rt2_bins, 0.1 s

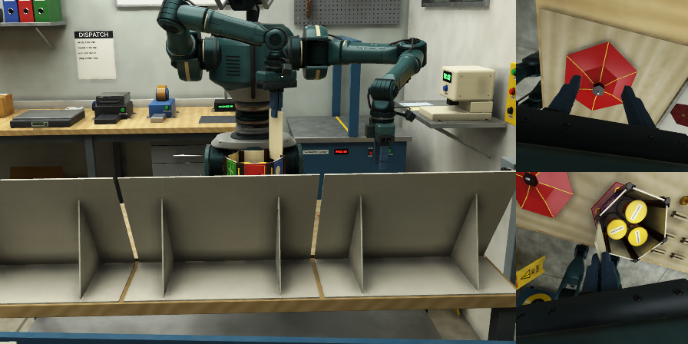R 395 64 310, 0 -1 -100, 50 -86 0, 2. L 449 358 171, 0 0 -100, 100 -1 0, 62. Base. Camera 2002 -12 597, -96 1 -28, 2 100 -1

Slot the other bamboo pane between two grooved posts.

0 128 128 113 128 128 128 255 128 128 128 128 128 128 110 128 128 128
